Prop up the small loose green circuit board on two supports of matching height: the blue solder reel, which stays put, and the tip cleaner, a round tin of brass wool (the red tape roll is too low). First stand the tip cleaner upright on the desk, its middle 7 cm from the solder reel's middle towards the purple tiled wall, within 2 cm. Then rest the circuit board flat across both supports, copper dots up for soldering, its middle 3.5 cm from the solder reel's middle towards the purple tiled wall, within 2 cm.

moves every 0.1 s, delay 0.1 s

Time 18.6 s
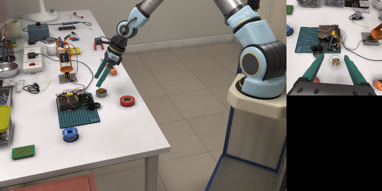C531 R456656541448585489480500598067e554540542

R503510504
R502505501
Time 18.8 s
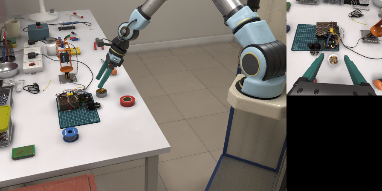C531 R456658543448585489480500598067e554542543

R501501500500501500500
hold
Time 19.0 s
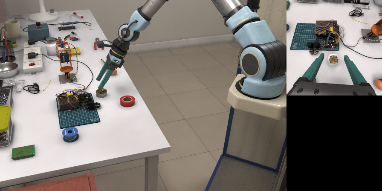C531 R457659543448585490480500598067e554543544

hold
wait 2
R501508500
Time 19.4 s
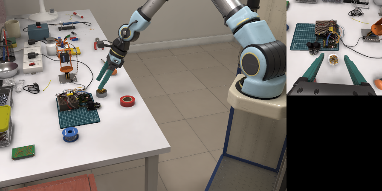C531 R457659543448585490481500598067e553542544

R502516500
R502520500
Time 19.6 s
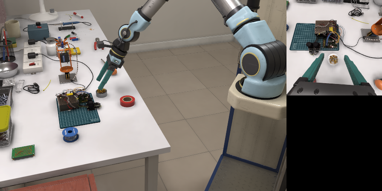C531 R457662543448585490481500598067e552545545

R501518500500499501500
R501514500
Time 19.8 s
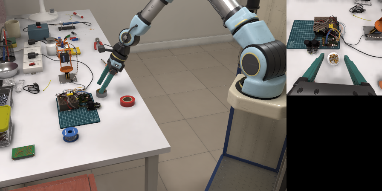C531 R457666543448585490480500598067e551548546

R501509500500500500500
R500504500
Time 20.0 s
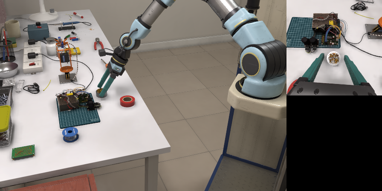C531 R457669543448584489480500598067e551549547

R500501500
hold
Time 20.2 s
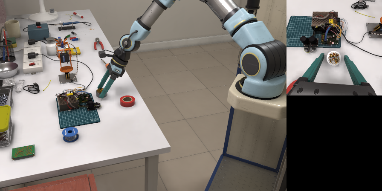C531 R457670543448585489480500598067e550549547

hold
R501499500500500500460
R501499500500500500460
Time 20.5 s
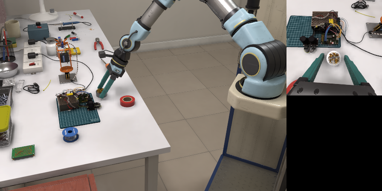C531 R457670543448585490480500598067e550549547

R500499500500500500460
R500499499500500500460
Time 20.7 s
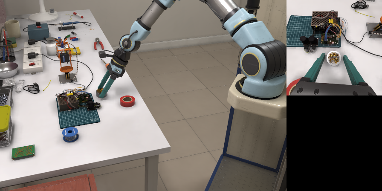C531 R457670543448585490480500598052e550549547

R500499499500500500460
R501499500500500500490
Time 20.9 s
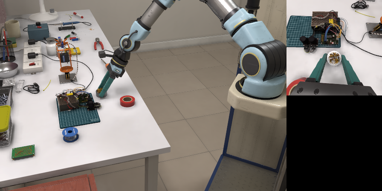C531 R457670543448585490480500598046e550549547

R501499500500500500490
R500499500500500500490
hold
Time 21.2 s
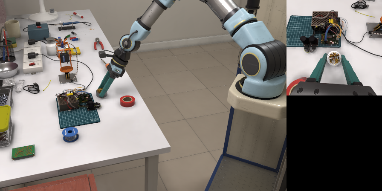C531 R457670543448585489480500598045e550549547

hold
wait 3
R501490500
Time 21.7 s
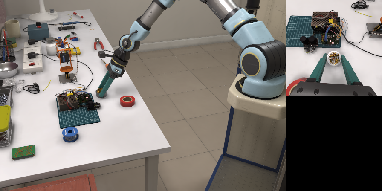C531 R457670543448585490480500598045e550549547

R500479499
R498467495
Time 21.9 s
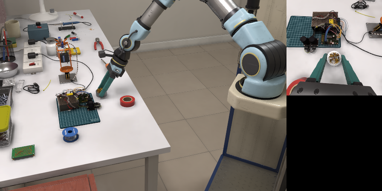C531 R457669543448585489480500598045e551548547

R495461488
R491463478
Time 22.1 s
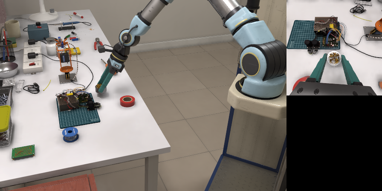C531 R457662542448585490480500598045e553544545

R486470466e495482479
R482479458e488487478
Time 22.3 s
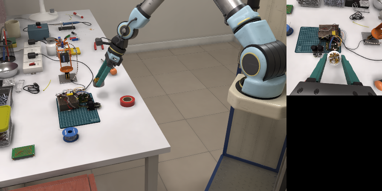C531 R454652536448585490480500598045e552537538

R481486455e483491476
R480491453e479493474
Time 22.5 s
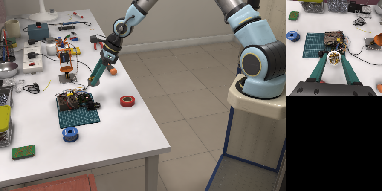C531 R449648526448585489480500598045e549535533

R479494452e478496473
R479496452e476497470
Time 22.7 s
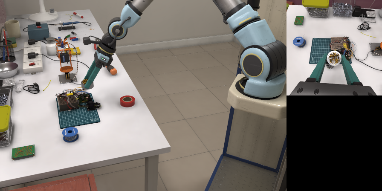C531 R446647519448585489480500598045e546534530

R480498452
R479499452
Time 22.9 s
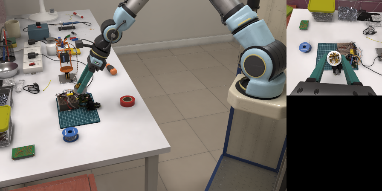C531 R441646508448585489480500598045e541534524

R479501452
R480503452
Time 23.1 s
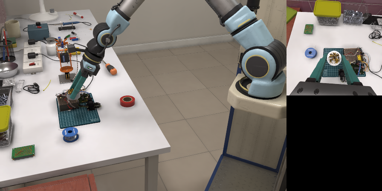C531 R436646498448585489480500598045e535533516

R480505453
R480509454
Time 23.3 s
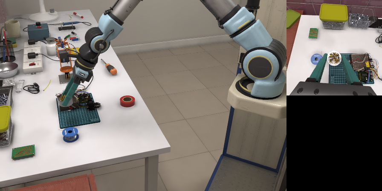C531 R429648485448585489480500598045e527535503

R482514457
R486519466
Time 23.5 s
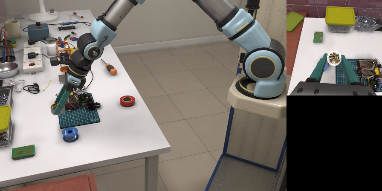C531 R426649477448585489480500598045e524536499

R491522477
R495520488
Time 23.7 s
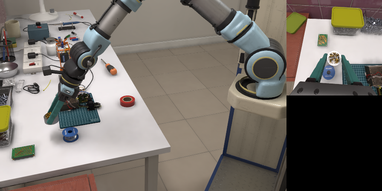C531 R422654469448585489480500598045e520539492

R498515495
R500508499
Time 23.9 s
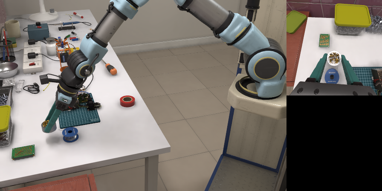C531 R421659466448585489480500598045e516542489

R501503500
hold
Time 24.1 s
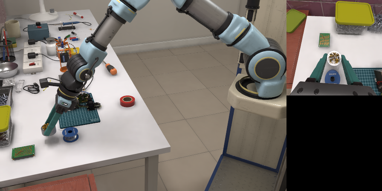C531 R420661466448584489480500598045e515543487

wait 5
R501499501
hold
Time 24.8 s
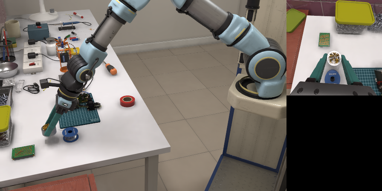C531 R421661466448584489480500598045e515543487

hold
hold
R500507498
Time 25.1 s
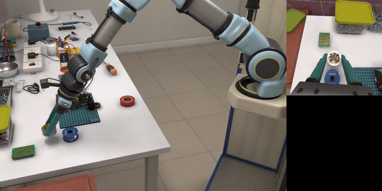C531 R421661466448584489480500598045e515543487

R501514497
R501517497
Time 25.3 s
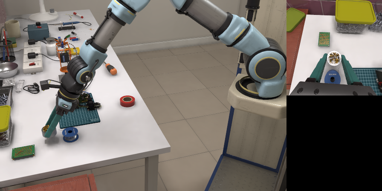C531 R421663466448585489480500598045e515544487

R501514499
R501511500
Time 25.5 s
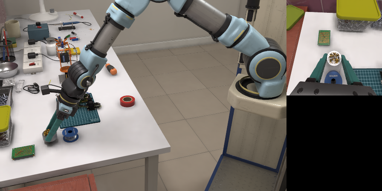C531 R421668465448585489480500598045e512547484

R500506500
R500502500
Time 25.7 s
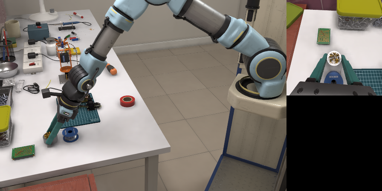C531 R421669465448584489480500598045e512548484

R501500500
hold
